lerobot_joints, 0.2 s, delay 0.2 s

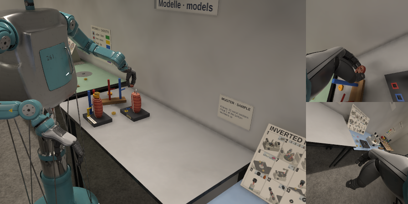R joints -17 59 -5 121 30 -53 36, 367 -370 176, 1 0 -100, 100 0 1, 65, tips 15 7 125, 21 87 126, 4 87 125. L joints -12 56 -10 116 12 -93 102, 315 480 157, 1 1 -100, -27 -96 -2, 24, tips 15 -25 124, 21 -63 125, 4 -64 125. Torso joints 489. Base. Camera 851 -1048 750, -22 89 -41, 97 25 0
{"right_j1.pos": -17.0, "right_j2.pos": 58.5, "right_j3.pos": -4.7, "right_j4.pos": 120.6, "right_j5.pos": 30.4, "right_j6.pos": -53.0, "right_j7.pos": 36.0, "right_grip.pos": 68, "right_thumb_x.pos": 15.1, "right_thumb_y.pos": 6.7, "right_thumb_z.pos": 124.8, "right_index_x.pos": 21.0, "right_index_y.pos": 87.2, "right_index_z.pos": 125.6, "right_middle_x.pos": 4.2, "right_middle_y.pos": 87.2, "right_middle_z.pos": 125.3, "left_j1.pos": -12.4, "left_j2.pos": 55.5, "left_j3.pos": -9.6, "left_j4.pos": 116.5, "left_j5.pos": 11.6, "left_j6.pos": -92.8, "left_j7.pos": 102.2, "left_grip.pos": 25, "left_thumb_x.pos": 15.0, "left_thumb_y.pos": -24.6, "left_thumb_z.pos": 124.3, "left_index_x.pos": 20.6, "left_index_y.pos": -63.3, "left_index_z.pos": 125.1, "left_middle_x.pos": 4.3, "left_middle_y.pos": -63.7, "left_middle_z.pos": 125.4, "t1.pos": 488.6, "forward.pos": 0.0, "left.pos": 0.0, "turn_left.pos": 0.0}

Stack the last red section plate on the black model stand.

{"right_j1.pos": -17.0, "right_j2.pos": 58.6, "right_j3.pos": -4.7, "right_j4.pos": 120.7, "right_j5.pos": 30.4, "right_j6.pos": -53.0, "right_j7.pos": 36.0, "right_grip.pos": 68, "right_thumb_x.pos": 15.2, "right_thumb_y.pos": 7.3, "right_thumb_z.pos": 124.8, "right_index_x.pos": 21.0, "right_index_y.pos": 86.5, "right_index_z.pos": 125.7, "right_middle_x.pos": 4.1, "right_middle_y.pos": 87.0, "right_middle_z.pos": 125.3, "left_j1.pos": -14.1, "left_j2.pos": 57.7, "left_j3.pos": -8.1, "left_j4.pos": 118.5, "left_j5.pos": 13.4, "left_j6.pos": -91.6, "left_j7.pos": 100.3, "left_grip.pos": 9, "left_thumb_x.pos": 15.9, "left_thumb_y.pos": -38.5, "left_thumb_z.pos": 120.5, "left_index_x.pos": 20.6, "left_index_y.pos": -55.2, "left_index_z.pos": 122.6, "left_middle_x.pos": 4.6, "left_middle_y.pos": -58.8, "left_middle_z.pos": 123.8, "t1.pos": 488.7, "forward.pos": 0.0, "left.pos": 0.0, "turn_left.pos": 0.0}
